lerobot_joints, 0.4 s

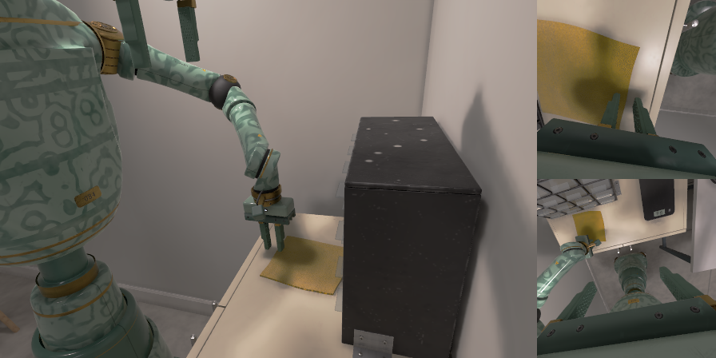R joints 122 15 -92 91 -101 116 -143, 411 -23 473, 0 0 -100, 0 -100 0, 110. L joints 66 32 -97 82 86 -75 -19, 467 183 31, 6 -1 -100, -99 13 -6, 24. Torso joints 420. Camera 685 -427 474, -31 87 -38, 95 31 -8
{"right_j1.pos": 121.9, "right_j2.pos": 15.1, "right_j3.pos": -92.5, "right_j4.pos": 90.5, "right_j5.pos": -101.4, "right_j6.pos": 116.2, "right_j7.pos": -142.8, "right_grip.pos": 100, "left_j1.pos": 66.0, "left_j2.pos": 32.3, "left_j3.pos": -97.3, "left_j4.pos": 82.2, "left_j5.pos": 86.2, "left_j6.pos": -75.1, "left_j7.pos": -18.7, "left_grip.pos": 22, "t1.pos": 419.9}

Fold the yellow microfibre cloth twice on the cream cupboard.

{"right_j1.pos": 121.9, "right_j2.pos": 15.1, "right_j3.pos": -92.5, "right_j4.pos": 90.5, "right_j5.pos": -101.4, "right_j6.pos": 116.2, "right_j7.pos": -142.8, "right_grip.pos": 100, "left_j1.pos": 65.0, "left_j2.pos": 31.4, "left_j3.pos": -97.3, "left_j4.pos": 80.7, "left_j5.pos": 85.3, "left_j6.pos": -74.1, "left_j7.pos": -19.3, "left_grip.pos": 22, "t1.pos": 419.9}
